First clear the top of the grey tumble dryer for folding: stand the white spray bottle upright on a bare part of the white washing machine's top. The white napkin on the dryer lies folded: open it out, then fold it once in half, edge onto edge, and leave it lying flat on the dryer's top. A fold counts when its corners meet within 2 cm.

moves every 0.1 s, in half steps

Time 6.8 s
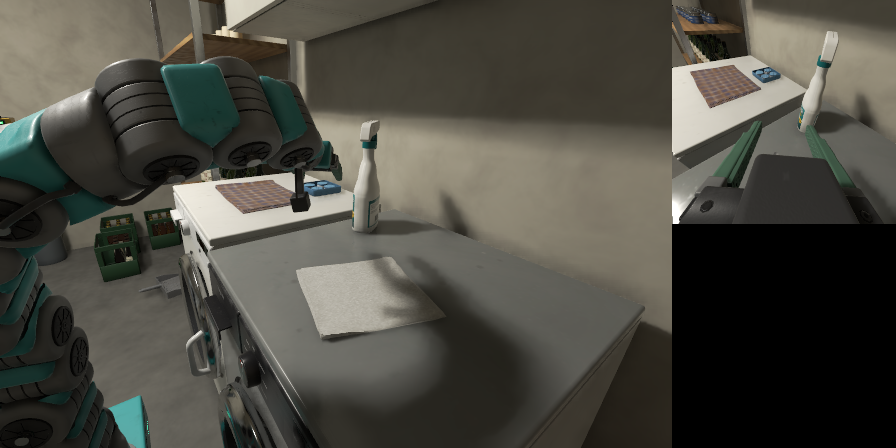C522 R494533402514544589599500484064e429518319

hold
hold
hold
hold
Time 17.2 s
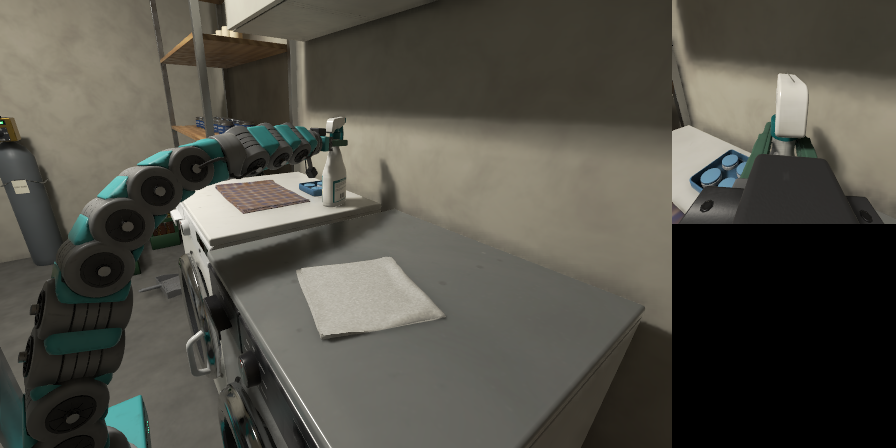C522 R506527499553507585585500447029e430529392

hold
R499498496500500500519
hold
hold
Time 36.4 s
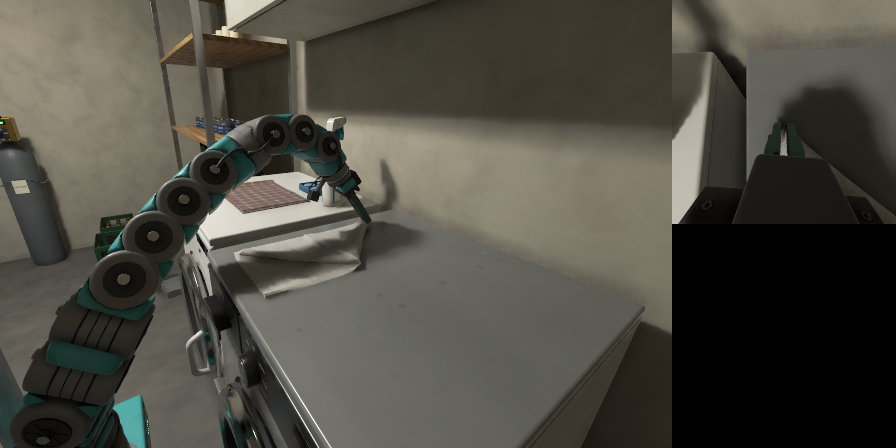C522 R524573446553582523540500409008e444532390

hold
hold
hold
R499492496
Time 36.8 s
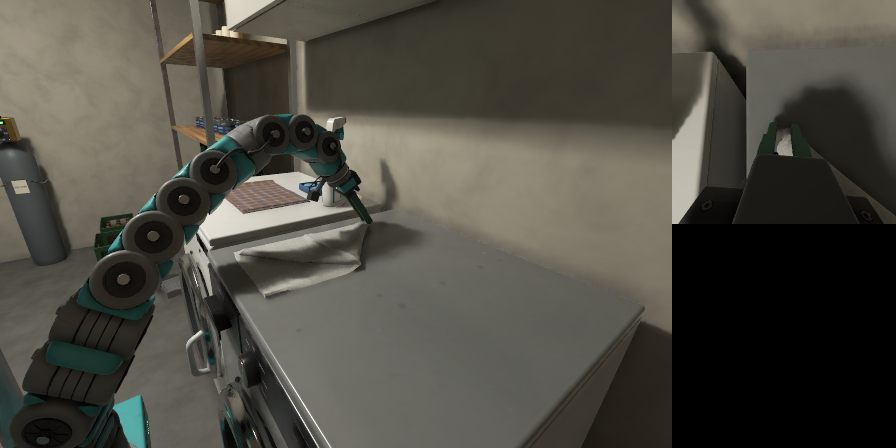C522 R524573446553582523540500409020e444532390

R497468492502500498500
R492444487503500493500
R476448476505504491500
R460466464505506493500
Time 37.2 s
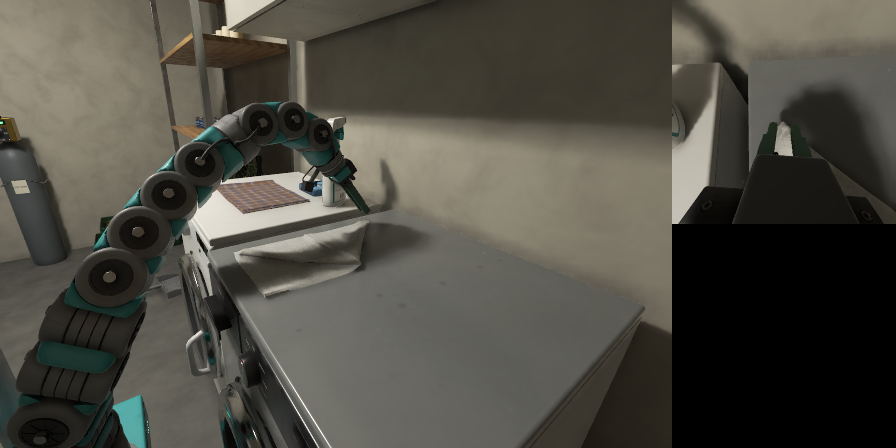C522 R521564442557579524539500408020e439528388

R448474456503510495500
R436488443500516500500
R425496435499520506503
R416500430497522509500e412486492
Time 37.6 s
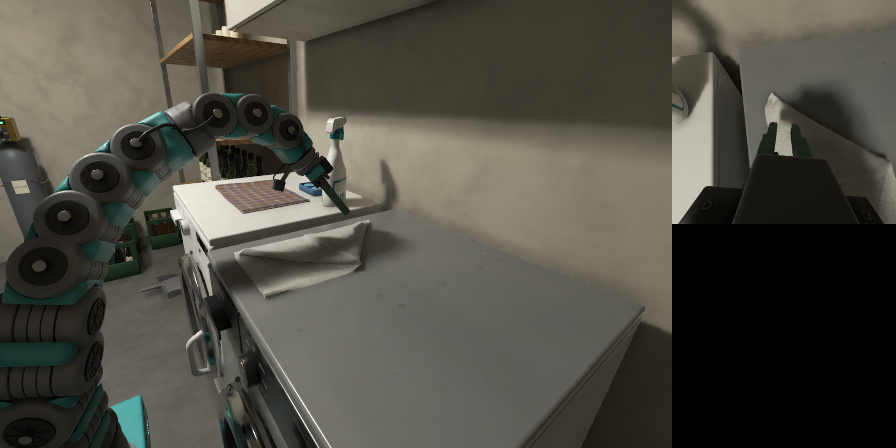C522 R506562430558579519528502404020e419522384

R416504430496522511500
R416502430496522511500
R416504430496522511500
R416502430498522511500
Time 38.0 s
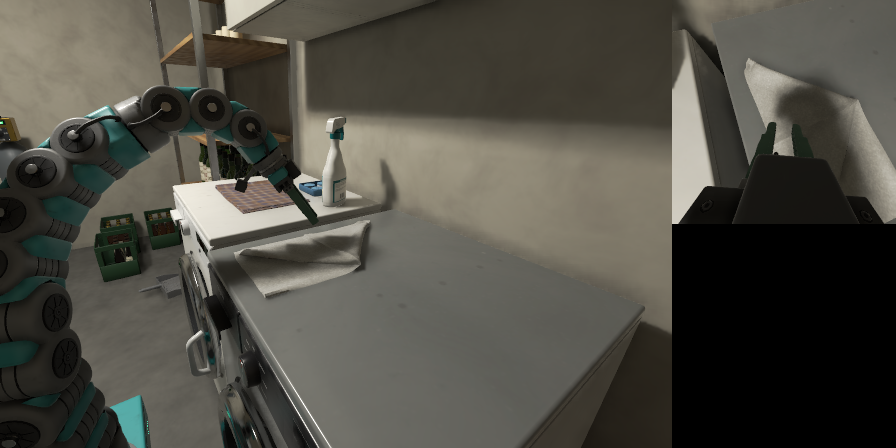C522 R488563416556582509513502401023e400520381

R423502435498520511500
R455500461497514509500
R486500486e502490489
Re515486481
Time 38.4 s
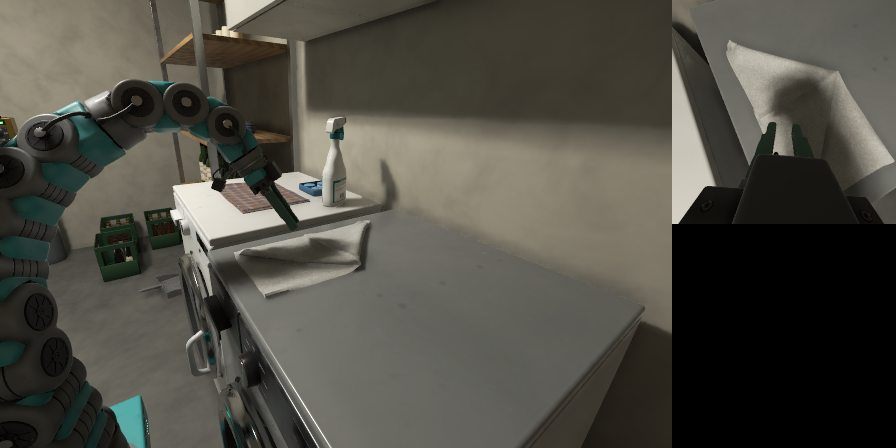C522 R480564409553585504505502400023e391518377

Re511488482
Re510488484
Re508490485
Re509490482
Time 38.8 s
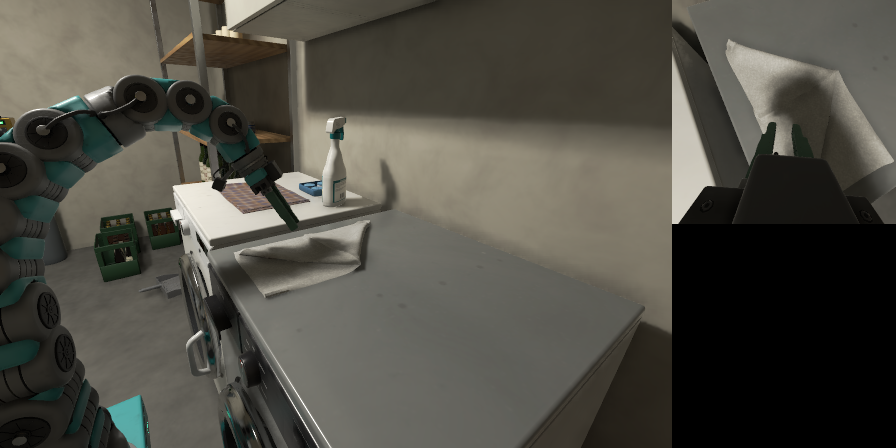C522 R480563409553585504505502400023e393516373

Re511492482
Re512492484
Re512492484
R490500489500502500500
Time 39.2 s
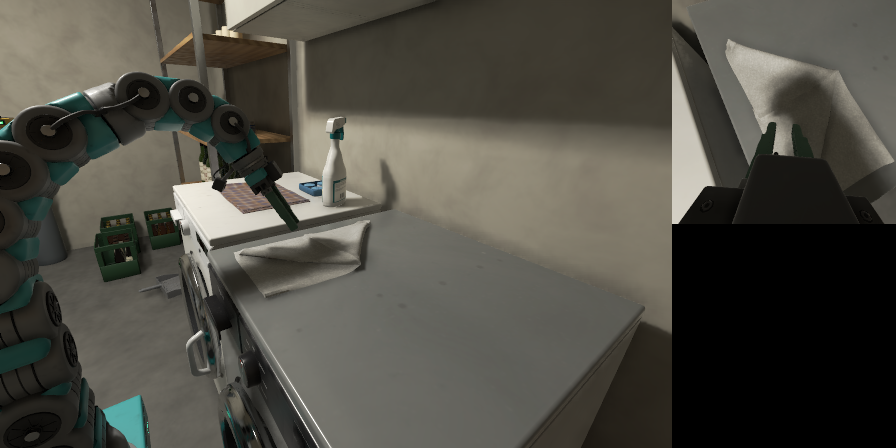C522 R480564409553585504505502400023e396514369

R458500464499510504500e474494474
R428500443499518508500e458490454
R419500434499522508500e455490446
R423500433497520509500e461490447
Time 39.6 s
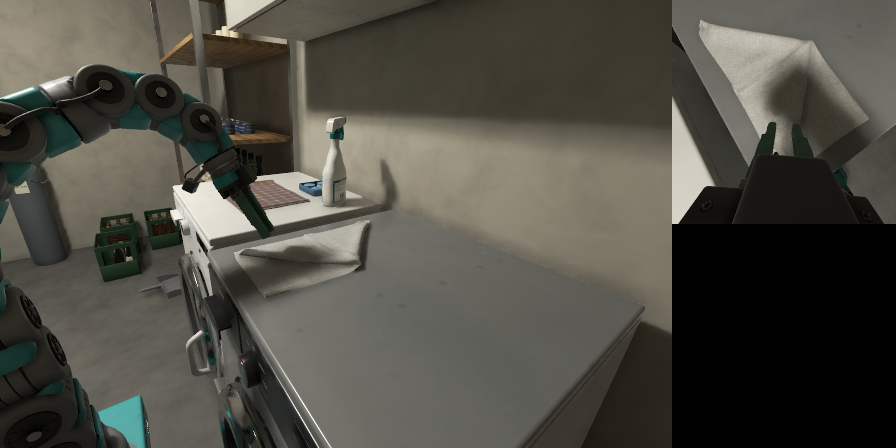C522 R465564397549587497492501400023e388512360

R437500445497516509500e473494460
R456500463499514508500e480496477
R476500479e491498491
R493498493
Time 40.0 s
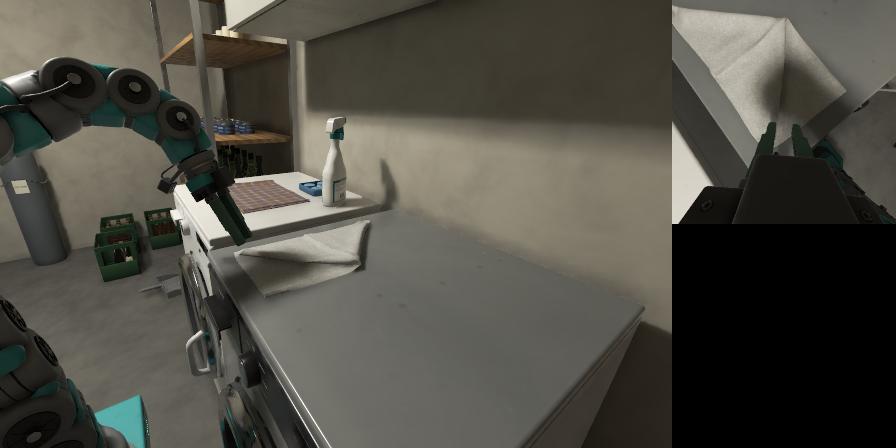C522 R457565390545589493484501401023e383512353

hold
R500498498
hold
hold
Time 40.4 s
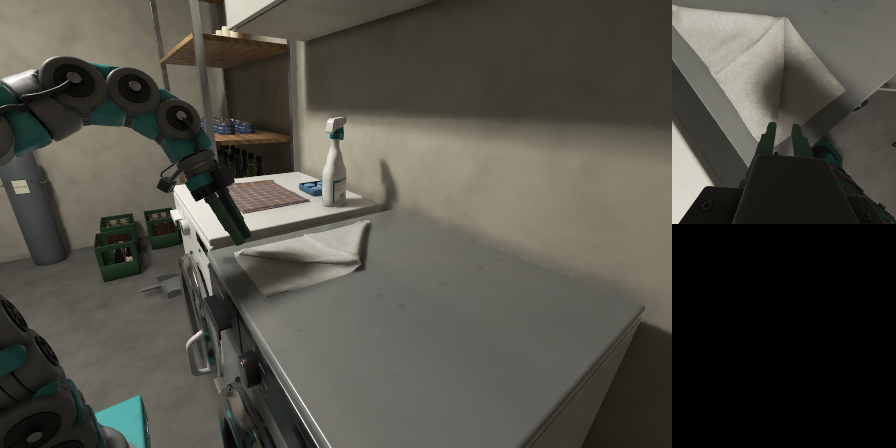C522 R456564390545589493484500401023e383512353

R503512508501500508500
R507524517503500516500
R509530519501500518500
R506532513500500514500
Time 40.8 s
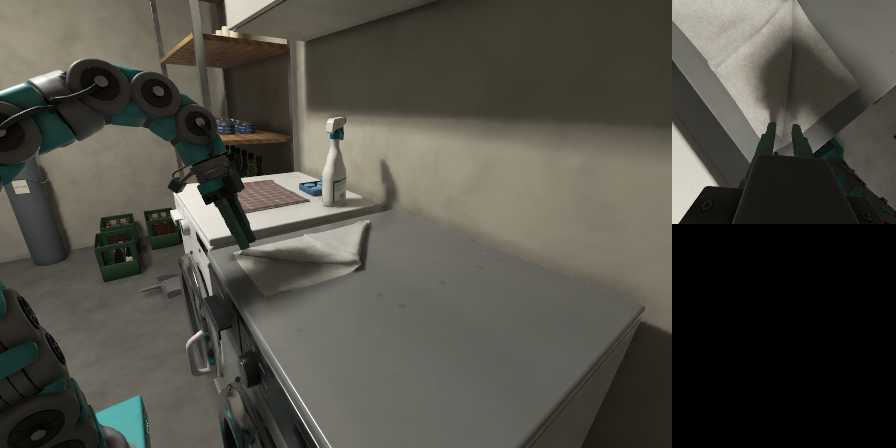C522 R458569394536593494484500401023e389511355

R503534508501500508500
R502530500
R500516498
hold
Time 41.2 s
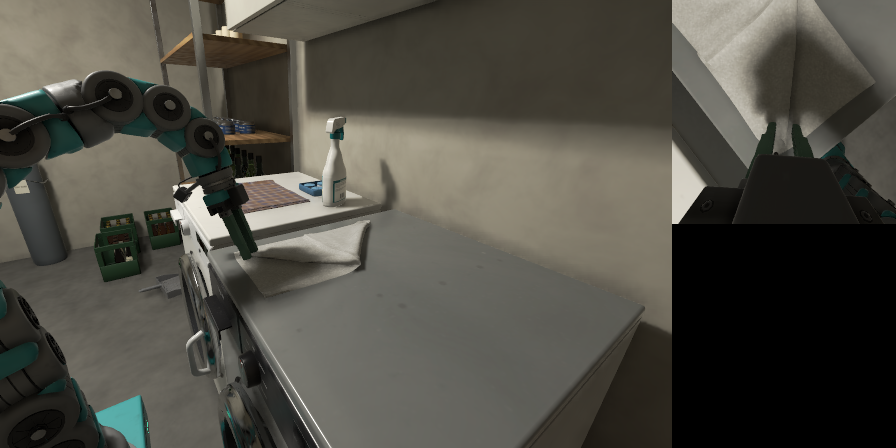C522 R458575394534594494484500401023e391512356

hold
hold
R502500500500500502493
hold
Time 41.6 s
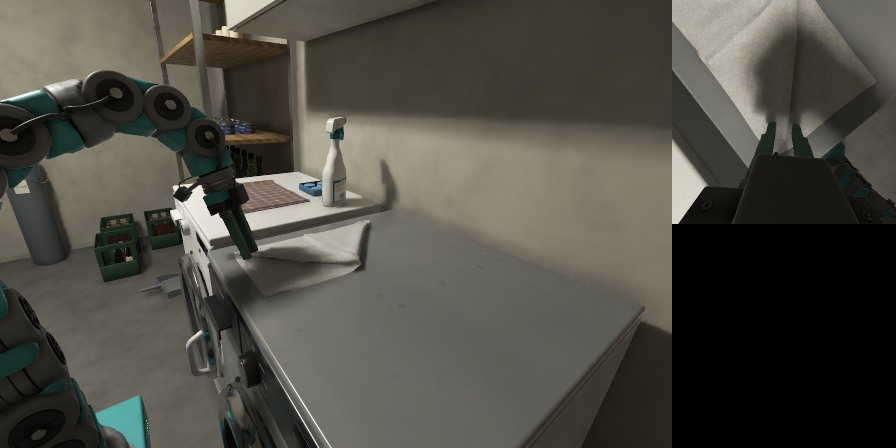C522 R458575395533594495484500401023e392512356

hold
hold
hold
hold
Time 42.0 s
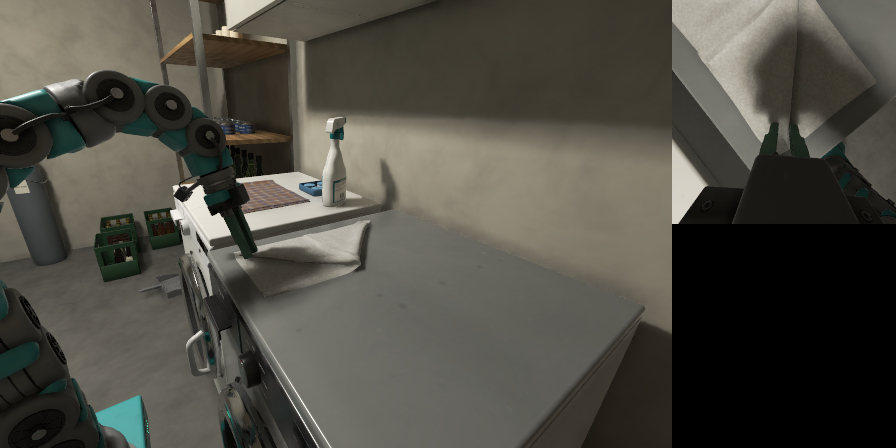C522 R458575395533594495484500401016e392512356

R502498498500500500492
hold
hold
R500500498500500500504
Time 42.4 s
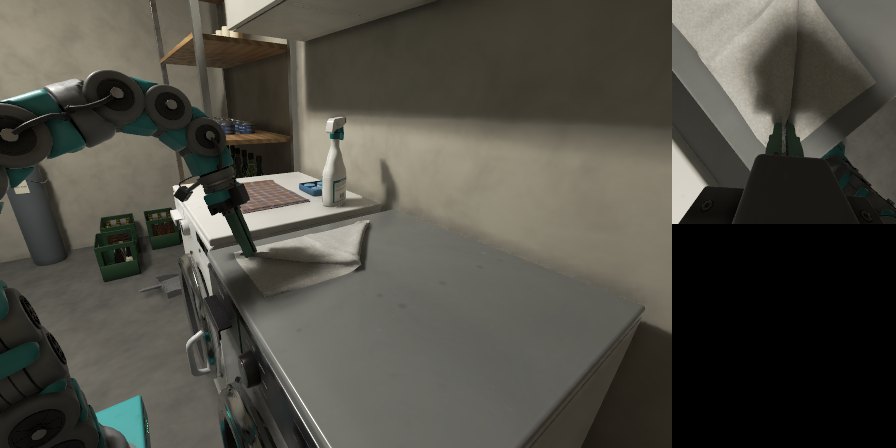C522 R458574394533594494484500401005e392512356

R500500498500500500495
hold
hold
hold
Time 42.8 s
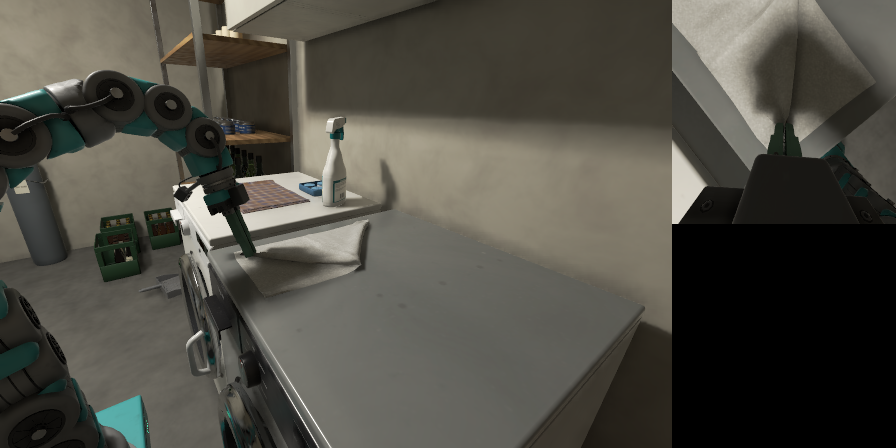C522 R458574394533594494484500401002e392512356

hold
hold
hold
hold
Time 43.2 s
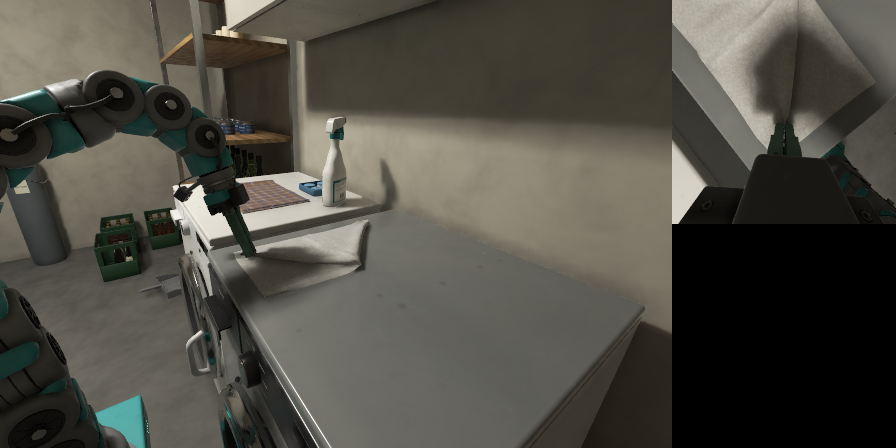C522 R458574394533594494484500401002e392512356

R508484501501498494500
R517468503500496490500
R517464503498496488500
R514472502498496490500
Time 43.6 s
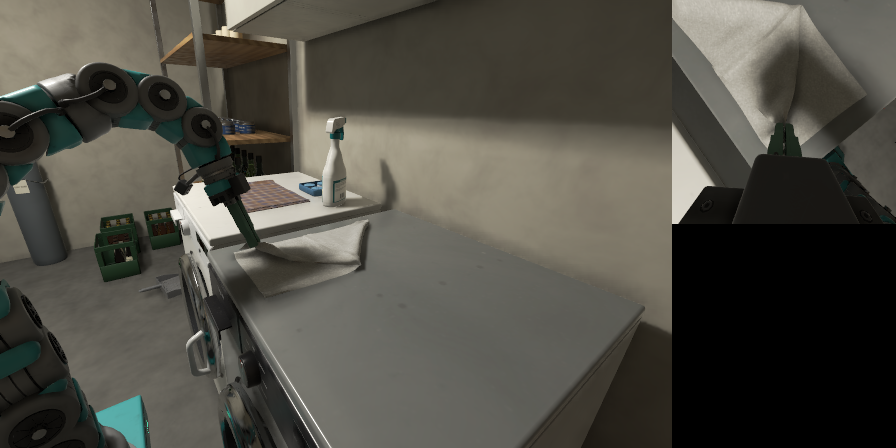C522 R461568395540592495487500401002e391511357

R510484500499498494500
hold
R502498498
hold
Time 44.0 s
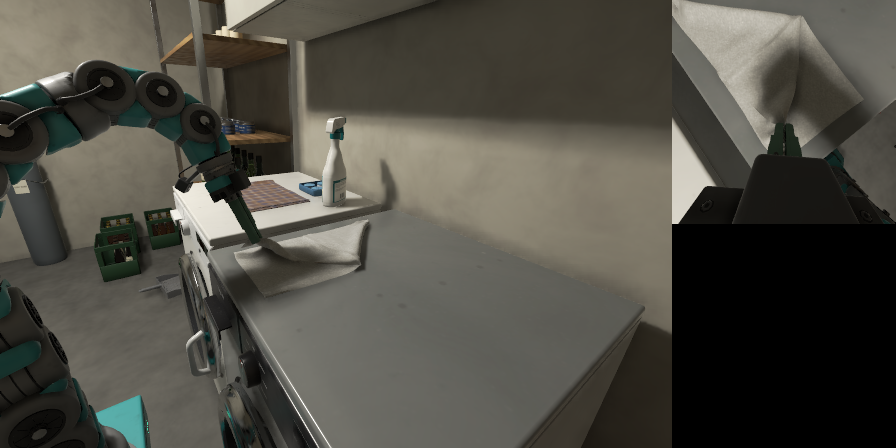C522 R462567395541591495487500401002e390511357

hold
hold
R522478513498496490500
R545454529499494482500
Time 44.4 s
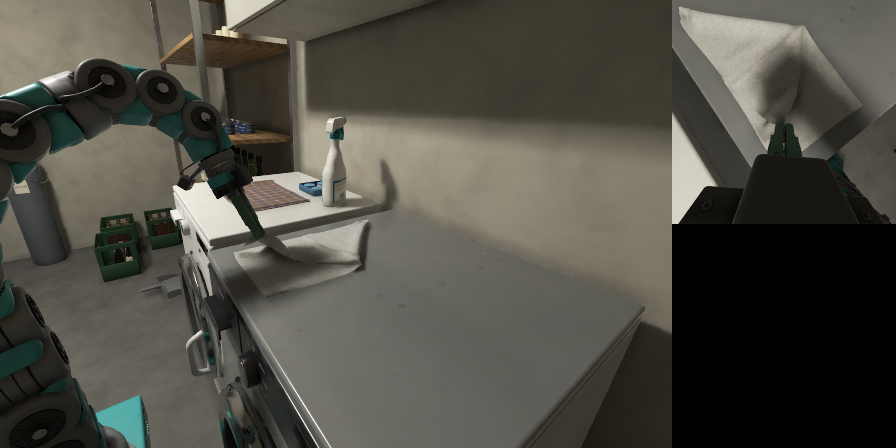C522 R463565396543590495488500401002e390511359

R559436539498492476500
R569428542499492470500
R578430542499492468500
R584432541499492470500
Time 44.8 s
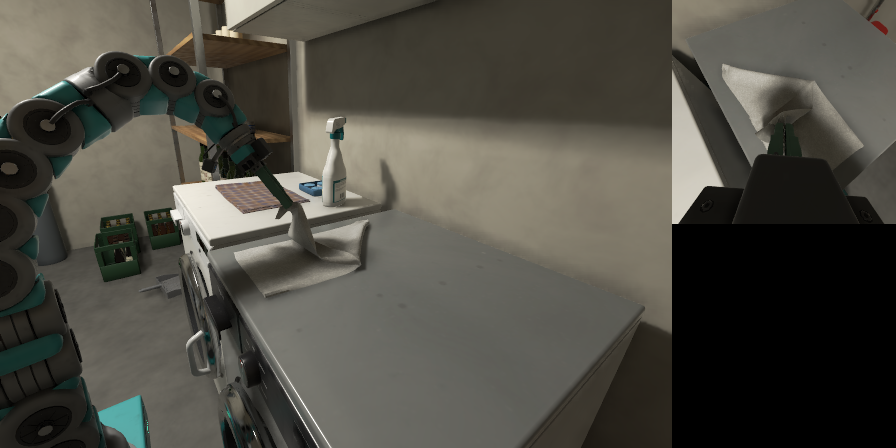C522 R478551406560580496493499400002e395511368

R587438535500492472500
R592444532502492471500
R596448527502492473500
R599450523502490473500
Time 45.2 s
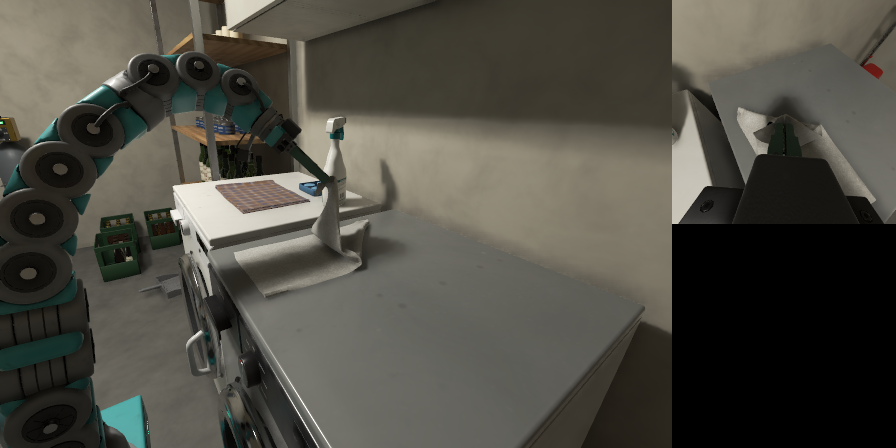C522 R500537414575566499499500400002e405513375

R603468510500492478500
R605480495501492484500
R605488485502492486500
R606492481502492488500
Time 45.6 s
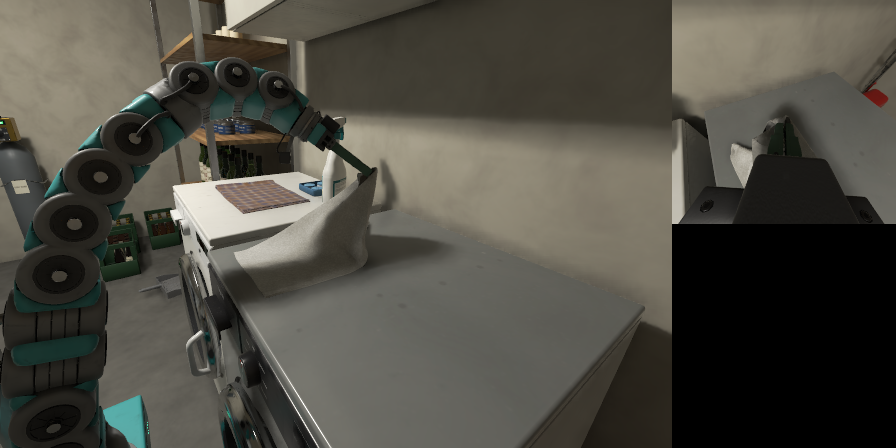C522 R523534413581558504505500400002e419515376

R601504474501492492500
R597512462501492494500
R588524454500492498500
R583536446501494504500
